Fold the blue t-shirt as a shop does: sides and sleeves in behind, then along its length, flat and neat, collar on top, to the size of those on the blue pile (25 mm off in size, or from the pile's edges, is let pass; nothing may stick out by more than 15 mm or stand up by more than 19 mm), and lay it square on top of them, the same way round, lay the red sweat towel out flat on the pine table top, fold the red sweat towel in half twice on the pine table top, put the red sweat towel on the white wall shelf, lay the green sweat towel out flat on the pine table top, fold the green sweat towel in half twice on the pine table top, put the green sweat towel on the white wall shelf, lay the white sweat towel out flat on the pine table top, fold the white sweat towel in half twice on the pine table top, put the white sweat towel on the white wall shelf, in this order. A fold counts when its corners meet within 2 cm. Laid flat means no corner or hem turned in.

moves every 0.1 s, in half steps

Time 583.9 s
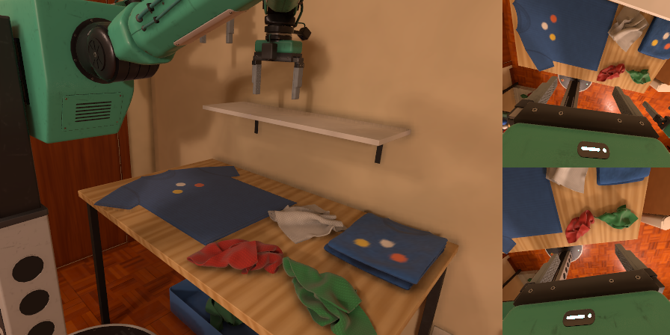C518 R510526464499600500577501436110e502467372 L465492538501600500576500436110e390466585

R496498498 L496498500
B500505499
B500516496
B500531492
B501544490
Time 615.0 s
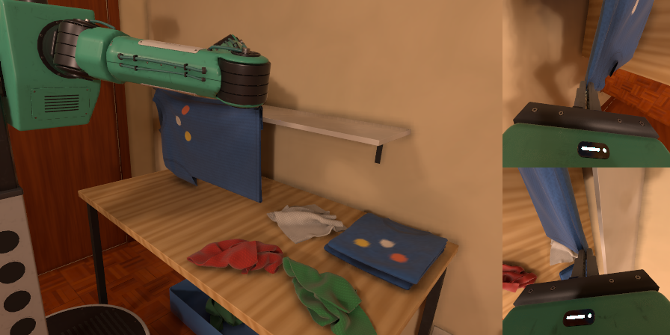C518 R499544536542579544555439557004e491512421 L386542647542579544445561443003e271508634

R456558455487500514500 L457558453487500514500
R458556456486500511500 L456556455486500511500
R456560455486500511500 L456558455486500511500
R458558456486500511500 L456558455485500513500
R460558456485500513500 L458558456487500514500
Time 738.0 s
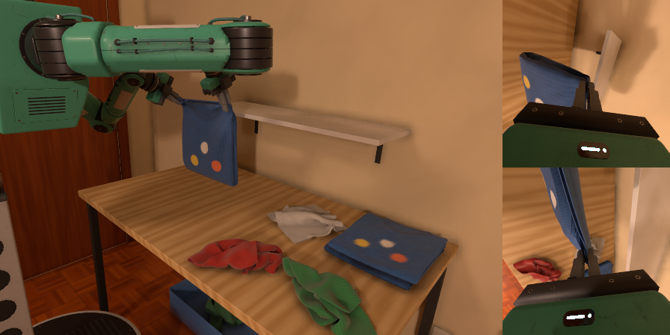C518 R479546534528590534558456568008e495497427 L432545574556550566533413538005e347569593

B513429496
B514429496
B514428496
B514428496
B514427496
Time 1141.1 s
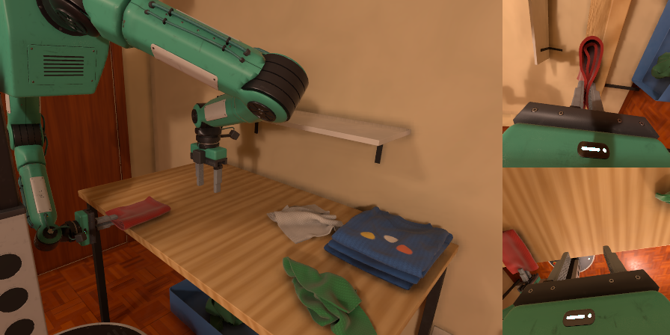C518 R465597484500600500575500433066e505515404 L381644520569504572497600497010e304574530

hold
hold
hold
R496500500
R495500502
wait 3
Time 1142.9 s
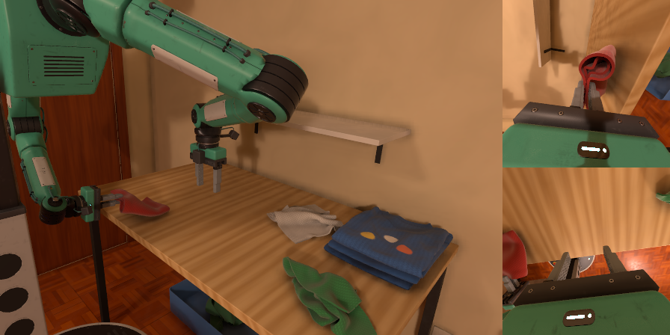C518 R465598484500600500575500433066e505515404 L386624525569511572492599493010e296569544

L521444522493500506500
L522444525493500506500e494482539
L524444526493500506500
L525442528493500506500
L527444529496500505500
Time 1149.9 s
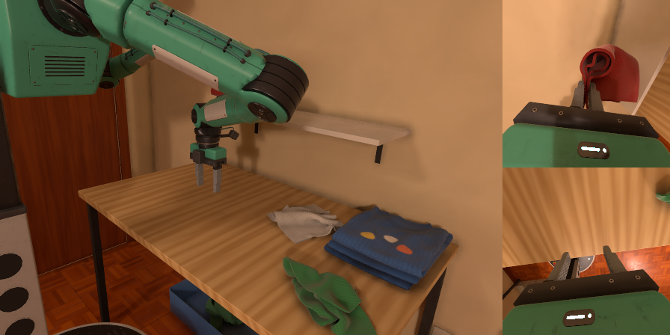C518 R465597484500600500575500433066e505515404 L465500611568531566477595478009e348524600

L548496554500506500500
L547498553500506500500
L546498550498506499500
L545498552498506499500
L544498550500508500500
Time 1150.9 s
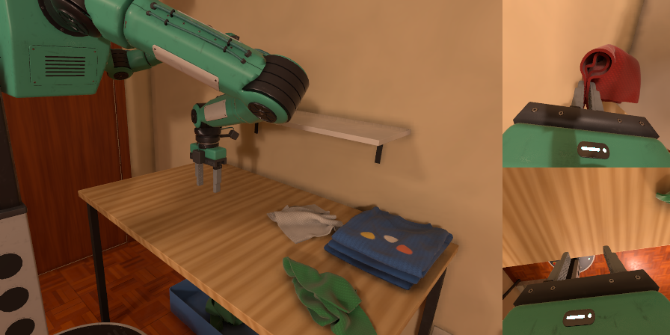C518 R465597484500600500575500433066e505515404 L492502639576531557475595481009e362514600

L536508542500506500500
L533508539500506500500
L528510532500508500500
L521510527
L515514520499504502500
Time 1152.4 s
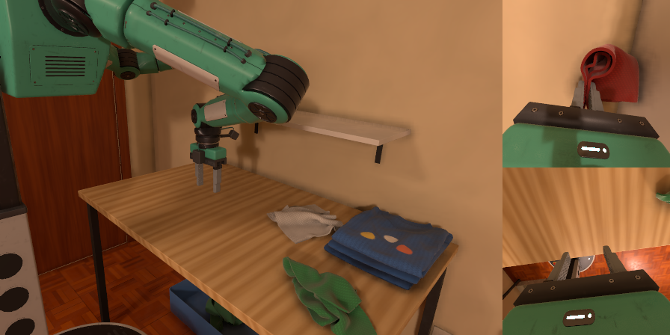C518 R465597484500600500575500433066e505515404 L502516649579531553474595482009e369515596

L478512480
L478514480502496501500
L477512479
L477512477500496500500
L477510477501496498500
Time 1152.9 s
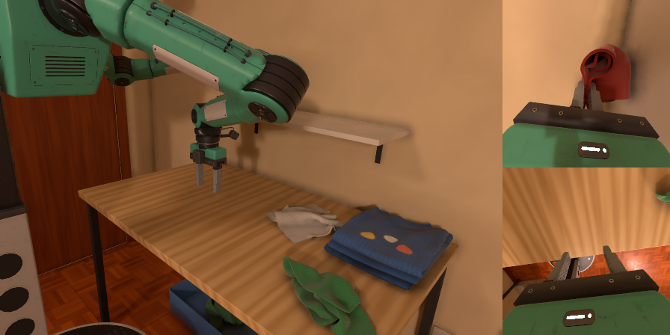C518 R465597484500600500575500433066e505515404 L497520644577531556475595482009e364521595

L477512477501496498500
L478512480500496500500e486516496
L478516480500496500500e486516496
L478516480503496499500e487518494
L480518480e489522491
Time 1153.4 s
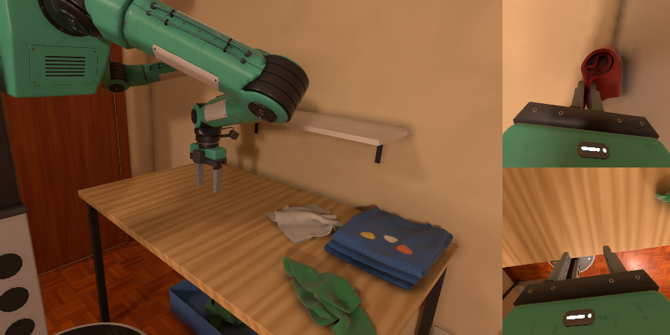C518 R465597484500600500575500433066e505515404 L491524638575529559477596482009e359527594

L482516481500496500500e491520490
L480518480500496500500
L481518483501496498500
L484516487
L487510490500498500500
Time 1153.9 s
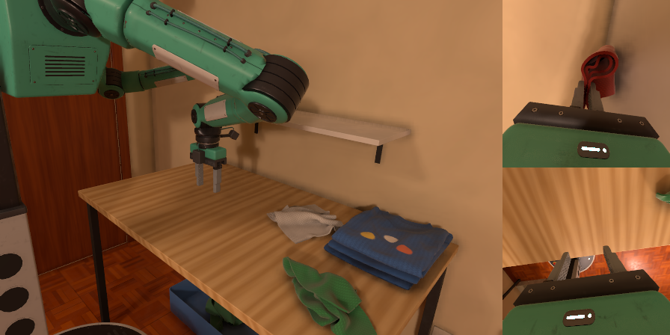C518 R465597484500600500575500433066e505515404 L487529634574528561479596482009e355533592

L492504494
hold
hold
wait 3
L493502495
L491506492500498500500
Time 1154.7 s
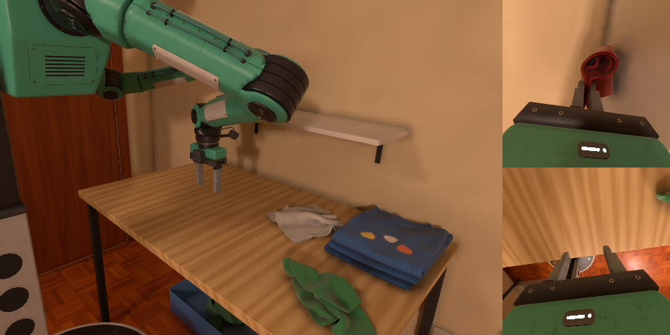C518 R465597484500600500575500433066e505515404 L486530633573528562479596482009e355534591

L489512491503498499500
L488516488503496499500
L484518487501496498500
L486516487501496498500
L485520489501496498500
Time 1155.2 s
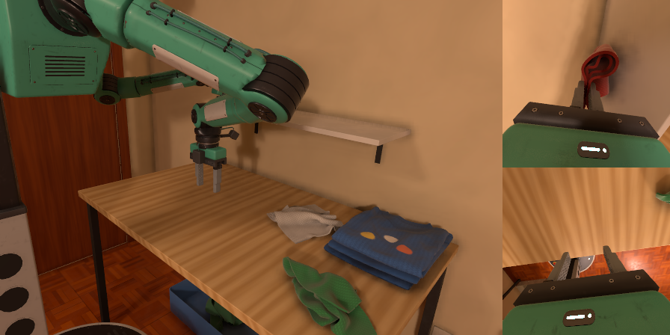C518 R465597484500600500575500433066e505515404 L484535630572526564480596482009e352539588

L486518487503498497500
L486518487503498497500
L488520488501496498500
L488520488501496498500
L488520488503496497500
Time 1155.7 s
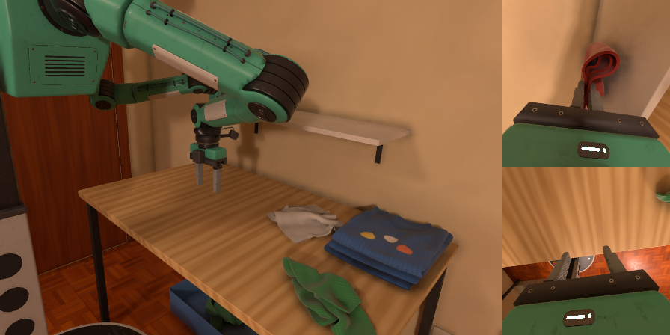C518 R465597484500600500575500433066e505515404 L481541627570524567483597484009e350544585

L488520488
L488520488501498498500
L489518491502498496500
L489520491503496497500
L489522491
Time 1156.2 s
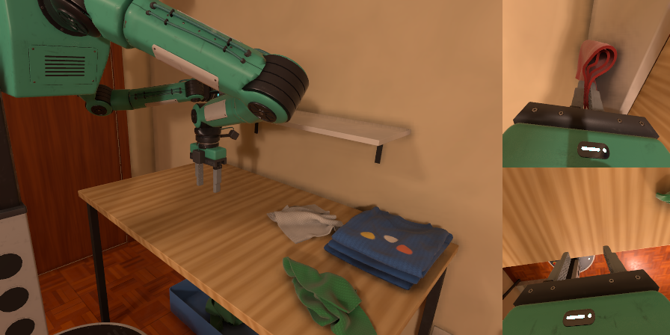C518 R465597484500600500575500433066e505515404 L478547624569521569485598485009e348549581

L490522493500498500500
L492518494
L493512497500498500500
hold
hold
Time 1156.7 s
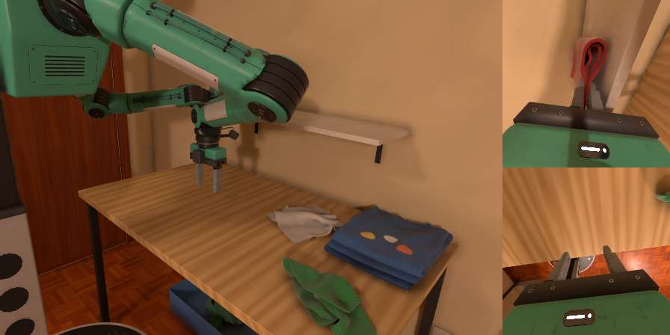C518 R465597484500600500575500433066e505515404 L477551623568521570485598485009e347551579

hold
hold
L498496499500500500517
L498494499
L496498498
hold
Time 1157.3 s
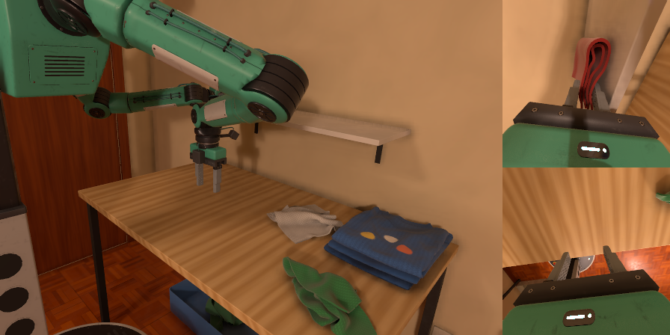C518 R465597484500600500575500433066e505515404 L477550623568521571485598485026e347551579

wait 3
L495502496
L492502494
L489504491
L484502487
L482502481
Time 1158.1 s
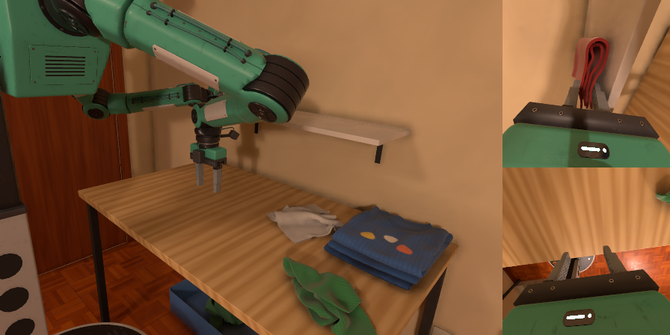C518 R465597484500600500575500433066e505515404 L476550622568521571485598485026e346551579

L480502480
L478502480
L478502480
L477500477
L474498475
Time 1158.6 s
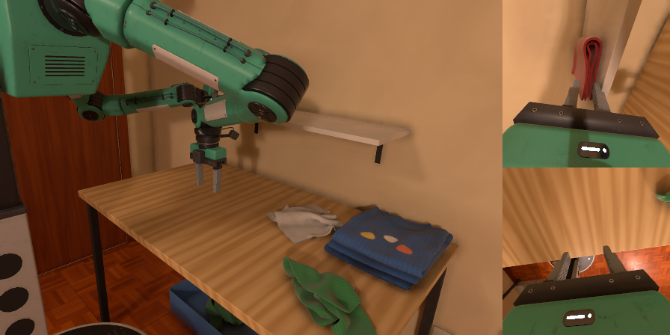C518 R465597484500600500575500433066e505515404 L471550616568521571485598485026e342553577

L471498472
L470496469e478504501
L474494475
L479494482
L489496491
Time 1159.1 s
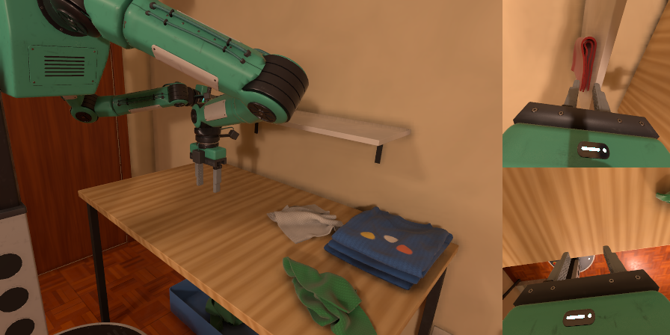C518 R465597484500600500575500433066e505515404 L464550610568521570485598485026e336555577

hold
L498498499
hold
L497496501
L499486508
L499472517
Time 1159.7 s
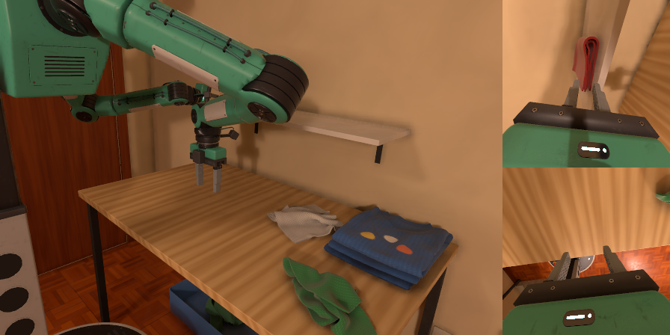C518 R465597484500600500575500433066e505515404 L465548611568521571485598485026e336555577

L502464529
L507462540
L514472552
L522480560
L525490559
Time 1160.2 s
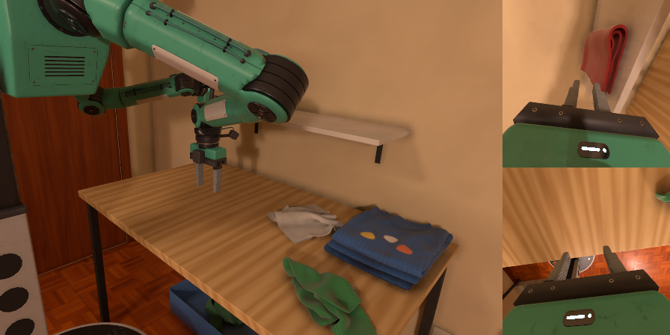C518 R465597484500600500575500433066e505515404 L469541625568521571485598485026e340549583

L523494553
L518502538
L512514523
L503518512
L498520504
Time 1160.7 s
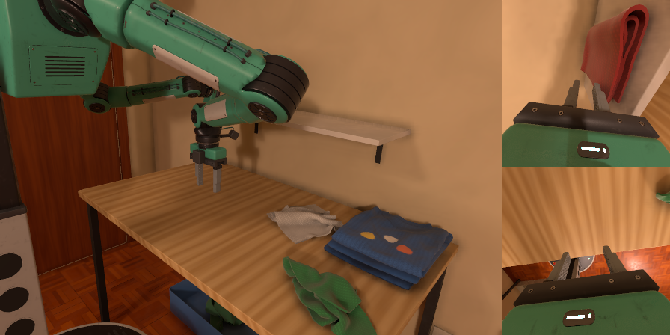C518 R465597484500600500575500433066e505515404 L474544633568521570485598485026e344546584

L498518499
L498514499
L496512498
L496510498
hold
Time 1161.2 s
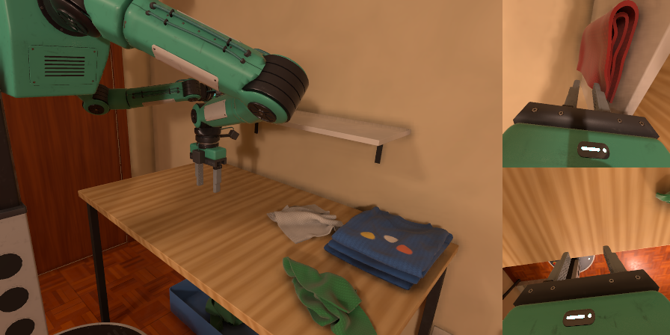C518 R465597484500600500575500433066e505515404 L474547633568521570485598485026e344548583

hold
hold
L498494499
L498484499
L496476498
L495470498
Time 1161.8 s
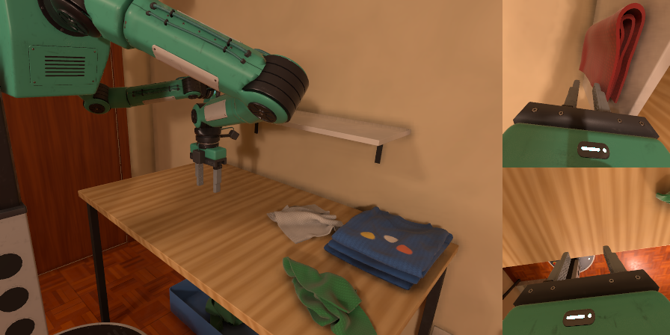C518 R465597484500600500575500433066e505515404 L474544632568521570485598485026e344547584

L492474494
L488482488
L478490475e486502503
L468494462e475508498
L458496447e467516490
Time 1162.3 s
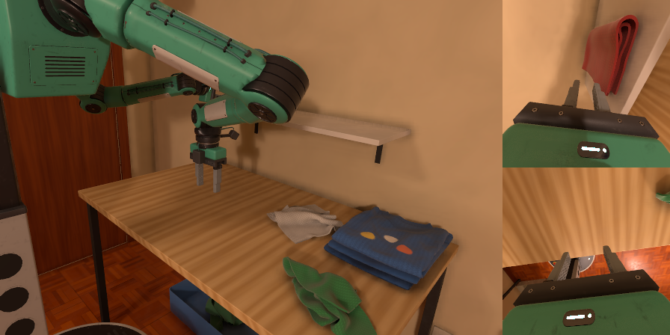C518 R465597484500600500575500433066e505515404 L468540626568521570485598485026e340547585

L452496435e463520486
L456496441e466518487
L467498455e476512490
L481500474
hold
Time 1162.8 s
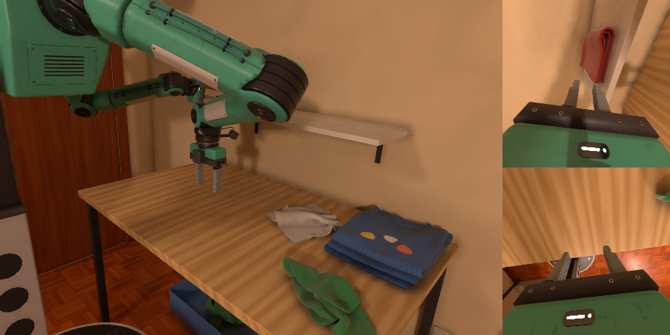C518 R465597484500600500575500433066e505515404 L460540614568521570485598485026e332551582

hold
hold
R496498498502494496492 L489504491495502502510
R494500499503486493500 L481514479488506508500
R492504499505478489492 L472524468481508514500
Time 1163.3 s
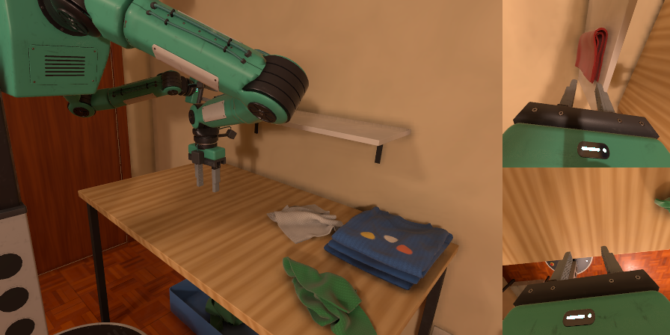C518 R464598484503600502579499439050e505515404 L458543611569528567480596479036e330551582

R489506500506472487500 L467532461477510518500
R489506500506472485492 L463538460474512519500
R491508500506470485500 L464540458474512519500
R491508500506470485492 L466540459474512519500
R489508500506470485500 L466542459474512519500
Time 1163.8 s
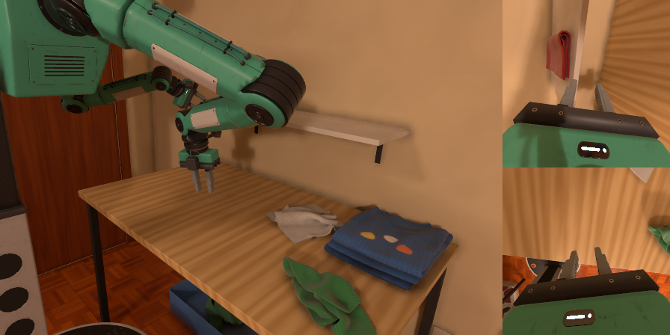C518 R462600484515598511592490463033e505517405 L449554600568555550461583461036e323548585

R489510500506472485497e500504509 L467542460474512519500
R488510502506472485500 L467542460472512518500
R488510502506470485500 L469544460472512518500
R489510500506470485500 L469546460474512519500
R489512500506472485500 L469546460474512519500
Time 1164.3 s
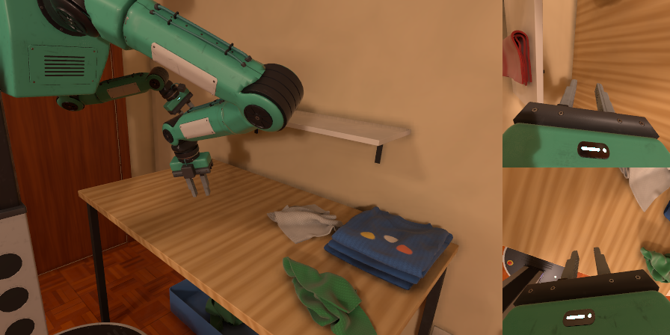C518 R460603485524595522597479488030e504519406 L441566590560575526442564449036e318546587

R487512499506472485500 L471546461474512519500
R489512500504474482500 L473546462476514516500
R489512500501476477500 L476548461477516514500
R489512500502478475500 L477550462476518511500
R489512500502478475500 L480550461476518509500
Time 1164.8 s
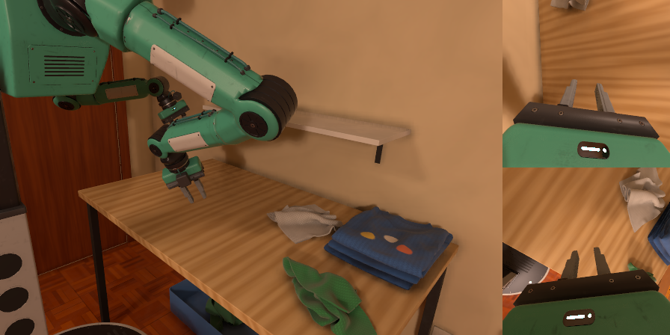C518 R457607485535588532591460510030e502524408 L434580579551586499427543446036e315545587

R489514500502478475500 L481550459478516510500
R489516500501478472500e491524525 L484552456478516510500
R489516500501478472500e491524526 L487554455476518509500
R489518500503478473500e490524522 L487556455476518509500
R487518499502478475500 L489556456476518509500
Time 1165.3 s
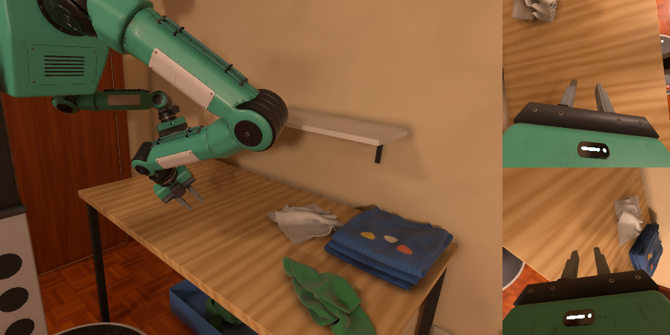C518 R454612485548577543574439527030e499531414 L431595568540587473416524452036e315548585

R487518499500478474500 L491558455478518510500
R487518499500478474500 L493560456478516510500
R487520499502478475500 L493560456478516510500
R485520500502478475500 L496560455478518510500
R485518500502480475500e481526509 L497560457478518510500
